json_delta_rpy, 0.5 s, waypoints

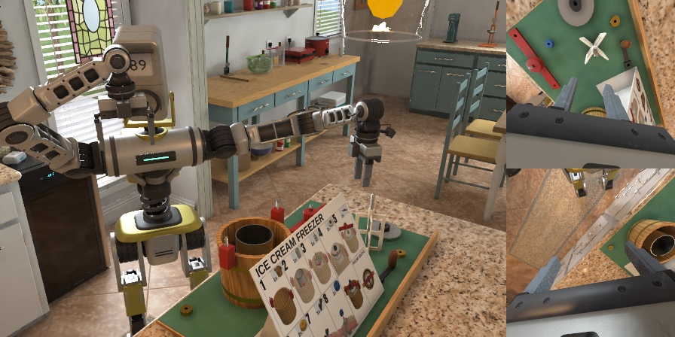R 267 -82 426, 0 0 -100, 0 100 0, 110. L 362 557 266, 0 -1 -100, 99 -13 1, 45. Base. Camera 1357 -123 824, -86 30 -41, 33 94 0

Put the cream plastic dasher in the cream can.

{"right": {"position": {"x": 0.1, "y": -0.1, "z": 0.0}}, "left": {"position": {"x": 7.2, "y": 42.5, "z": -28.4}, "rotation": {"roll": 0.5, "pitch": -0.1, "yaw": 0.0}}}
